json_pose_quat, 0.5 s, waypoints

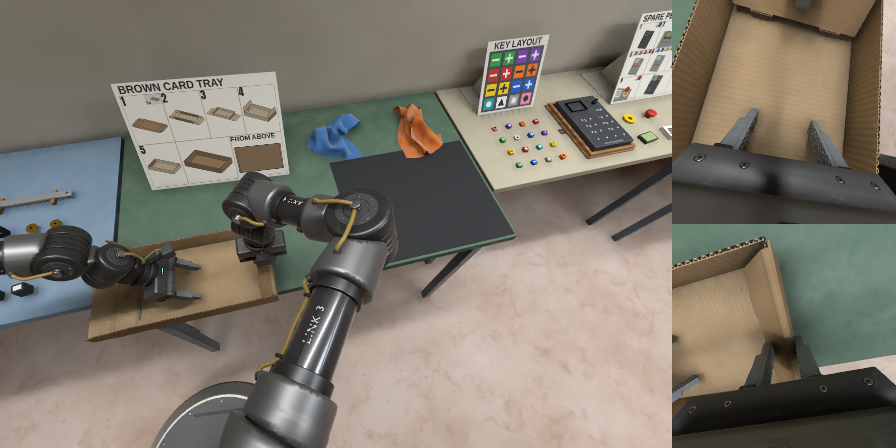R 516 -250 821, 0 4 -100, 12 -99 -4, 30. L 487 -65 798, 6 -56 -83, -99 -11 0, 69. Base. Camera 185 -362 1606, 47 -9 -88, -12 -99 4
{"right": {"position": [0.516, -0.250, 0.821], "rotation": [0.019, -0.998, -0.061, -0.002], "gripper": 0.030}, "left": {"position": [0.487, -0.065, 0.798], "rotation": [0.195, 0.712, -0.638, 0.219], "gripper": 0.069}, "base": [0.000, 0.000, 0.000]}

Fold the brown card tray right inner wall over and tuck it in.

{"right": {"position": [0.516, -0.258, 0.809], "rotation": [-0.001, -0.998, -0.060, 0.000], "gripper": 0.018}, "left": {"position": [0.485, -0.065, 0.791], "rotation": [0.194, 0.712, -0.641, 0.214], "gripper": 0.070}}
